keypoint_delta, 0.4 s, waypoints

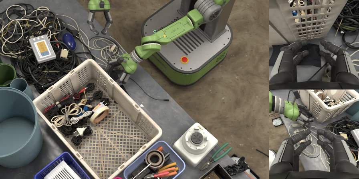R -136 1653 1024, 2 63 -78, -97 -18 -17, 16, tips 18 -16 146, 18 16 147, -18 16 147, -18 -17 147. L -93 1768 845, -73 56 -39, -47 0 88, 31, tips 18 24 147, 18 -23 146, -18 -23 147, -18 24 146. Camera 1795, 1 91 41, 100 -1 0

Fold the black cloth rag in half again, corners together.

R500500500495500499504501501t500500500i500500500m500500500r500500500 L501504498505500493497500509t500495500i500505500m500505500r500496500
